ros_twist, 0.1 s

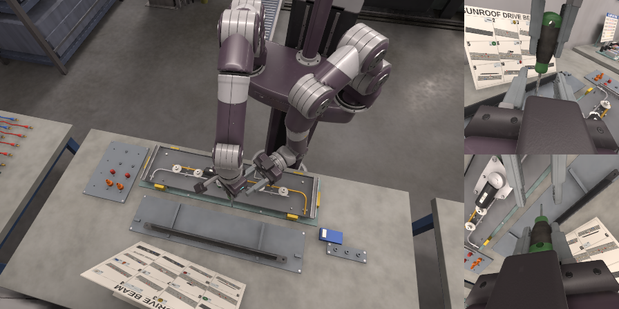R 498 -50 255, -1 0 -100, 39 92 -1, 31. L 452 -25 220, 87 -48 -8, -48 -88 0, 45. Base. Camera 768 104 1015, -44 -24 -87, -43 90 -2

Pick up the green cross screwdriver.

right_twist: {linear: {x: 0.000, y: 0.000, z: 0.000}, angular: {x: 0.00, y: 0.00, z: 0.00}}
right_gripper: {position: 0.000}
left_twist: {linear: {x: 0.000, y: 0.005, z: 0.001}, angular: {x: 0.00, y: 0.00, z: 0.00}}
left_gripper: {position: 0.045}
cmd_vel: {linear: {x: 0.000, y: 0.000}, angular: {z: 0.00}}
